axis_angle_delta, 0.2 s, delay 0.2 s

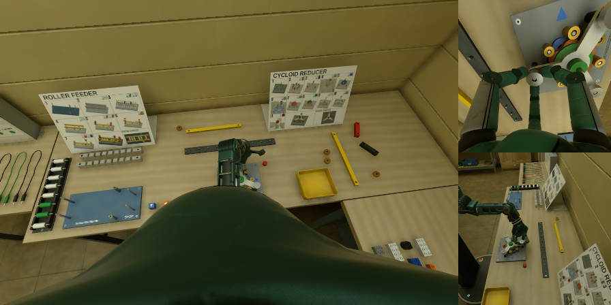R 484 -79 72, -1 0 -100, -76 65 1, 28, tips 0 -22 152, 19 11 152, -19 11 153. Base. Camera 95 -5 902, 48 -4 -88, -8 -100 0

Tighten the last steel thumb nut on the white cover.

position: 0.0 0.0 0.1; rotation: 0.00 -0.06 1.00 17.2; gripper: 0.7; thumb: 0.0 2.9 -1.7; index: -3.5 -2.0 -2.7; middle: 3.5 -2.1 -2.7
